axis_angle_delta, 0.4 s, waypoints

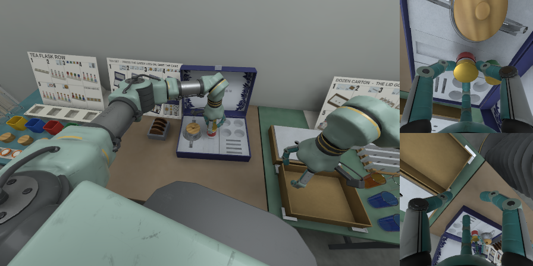R 393 -178 230, 0 0 -100, -38 93 0, 60, tips 0 -38 147, 32 19 147, -33 19 147. L 578 156 96, 0 0 -100, 42 91 0, 42, tips 0 28 146, 25 -16 146, -25 -15 146. Base. Head 22 52. Camera 97 27 690, 56 23 -80, 37 -93 0

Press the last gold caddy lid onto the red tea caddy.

right position: 0.0 0.0 0.0; gripper: 6.0; thumb: 0.0 -0.1 0.0; index: 0.0 0.0 0.0; middle: -0.1 0.0 0.0
left position: 0.0 0.0 -0.7; gripper: 2.7; thumb: 0.0 -1.2 -0.4; index: -1.5 0.7 -0.6; middle: 1.6 0.8 -0.6
base: 0.0 0.0 0.0
head: 0.1 0.0
